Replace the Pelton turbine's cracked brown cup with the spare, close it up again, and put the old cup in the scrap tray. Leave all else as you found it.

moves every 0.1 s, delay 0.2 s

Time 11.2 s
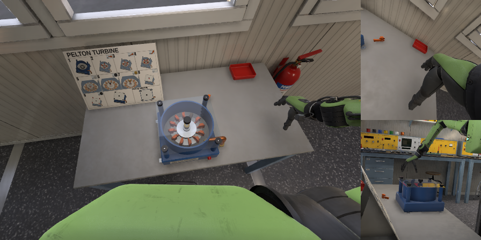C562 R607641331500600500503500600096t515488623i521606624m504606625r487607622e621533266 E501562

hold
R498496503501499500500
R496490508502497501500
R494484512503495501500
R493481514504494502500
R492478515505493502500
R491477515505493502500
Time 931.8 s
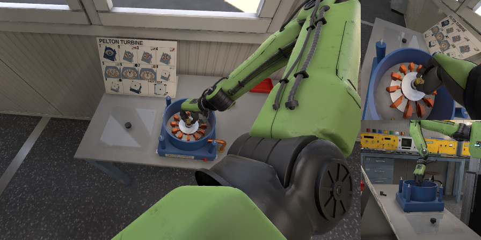C557 R509641340502600492430507571016t512532624i524561625m506564625r490543555e570531335 E463557

R500501502503515498500
R501502502504515499500t510526490m499486493
R501502502504514500500
R501502501504514501500
R502502501503511502500t512527490
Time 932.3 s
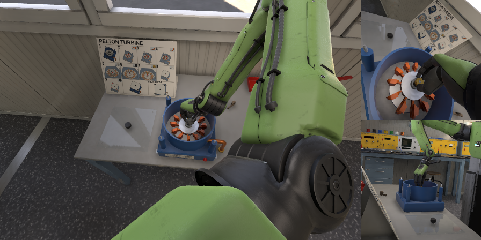C557 R509641340505600495451507587016t511532624i524561625m506564625r490543555e551528342 E463557

R502502502502506501500
Rt514527490
hold
hold
Rt508514496i498492498m500492497
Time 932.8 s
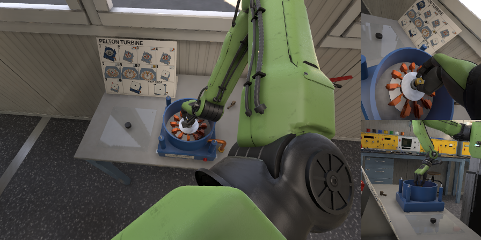C557 R509641340502600497462503592016t510532624i524560625m506565625r490543555e546528343 E463557

Rt499500500i499500500m500500501
Rt500499500i500502500m500502500
Rt500498500i500503500m500503500
Rt501497500i500503500m500504500
R500501500t502492500i500508500m500508500r500499503
Rt504490500i499511500m500507500r500499505
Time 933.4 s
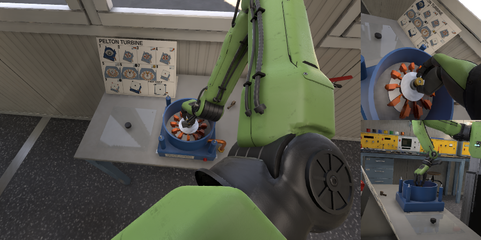C557 R509641340502600498462503593022t510528624i525564625m506567625r490543555e545528343 E463557

Rt504493500i499508500m500504500r500499505
Rt503497500r500499505
Rr500499505
R500500500499497499500r500499504
R500499500498492498500r500499503
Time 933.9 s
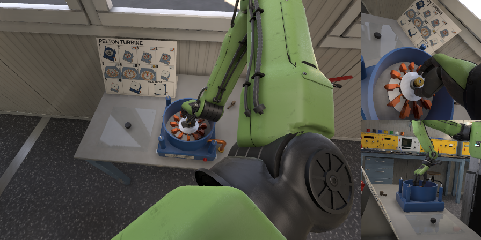C557 R509641340502600498462503593040t514519624i524574626m506574625r490541562e545528343 E463557

R500498500497489498500
R500498500496487499500
R500499501496486500500
R500499501497485502500
R501499501498485503500
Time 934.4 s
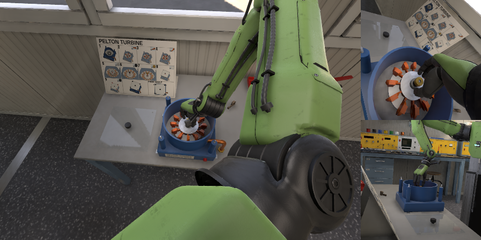C557 R509641340505600494447508584040t514519624i524574626m506574625r490540566e556528340 E463557

R501499500499485504500
R501500500500485504500
R501500499502484504500
R500501499504483504500
R500501498505483502500
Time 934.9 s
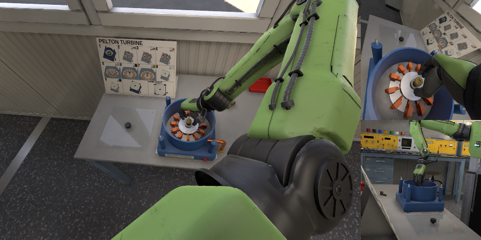C557 R509641340502600493425506566040t514519624i524574626m506574625r490540566e575534332 E463557

R500501499504483500500
R499502499504483499500
R499502500503483499500
R500502500501482500500
R500501500498482501500
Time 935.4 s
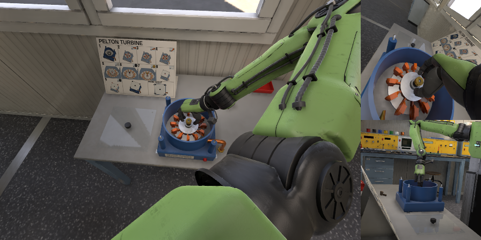C557 R509642340501600501408500540040t514519624i524574626m506574625r490540566e581537329 E463557

R500500500497483501500
R500499500497483501500
R500498500499482500500
R500498500502482499500
R500498499503483498500
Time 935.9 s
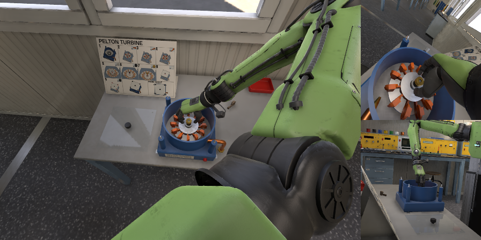C557 R509642339499600498400500509040t514519624i524574626m506574625r490540566e576534332 E463557

R499499499503483497500
R499499499503483497500
R499499500503483498500
R500499500502483498500
R500500500502484497500
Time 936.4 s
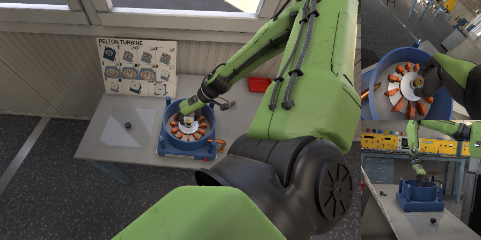C557 R510641339503600504403504477040t514519624i524574626m506574625r490540566e567529336 E463557

R500500499502484497500
R499500500501485498500
R500500500501485498500
R500500500500485498500
R500499500500486499500
